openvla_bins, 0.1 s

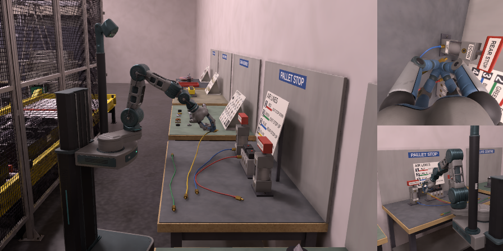R 142 16 1997, 65 69 32, 65 -28 -71, 5, tips 0 -15 157, 7 0 156, 0 9 158, -9 0 158. Base. Camera 670, 1 -97 -24

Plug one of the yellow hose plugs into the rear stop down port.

138 125 132 127 141 133 0 128 128 128 128 128 128 128 128 128 128 128 128 128 128 128
